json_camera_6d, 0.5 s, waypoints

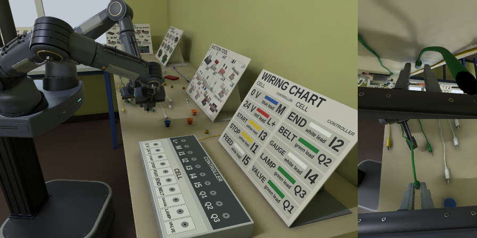R -126 -49 1059, -17 43 89, 96 -12 24, 11. L -258 -102 1331, -38 30 87, -87 22 -45, 24. Base. Camera 1267, 0 -91 -42
{"right": {"position": [-0.126, -0.049, 1.059], "rotation": [-0.207, -0.894, 0.398, 0.964, -0.117, 0.240], "gripper": 0.011}, "left": {"position": [-0.258, -0.102, 1.331], "rotation": [0.324, 0.928, -0.181, -0.867, 0.215, -0.449], "gripper": 0.024}, "base": [0.000, 0.000, 0.000]}

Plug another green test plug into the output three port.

{"right": {"position": [-0.126, -0.049, 1.059], "rotation": [-0.207, -0.894, 0.398, 0.964, -0.117, 0.240], "gripper": 0.000}, "left": {"position": [-0.258, -0.100, 1.332], "rotation": [0.324, 0.928, -0.182, -0.867, 0.215, -0.449], "gripper": 0.000}, "base": [0.000, 0.000, 0.000]}
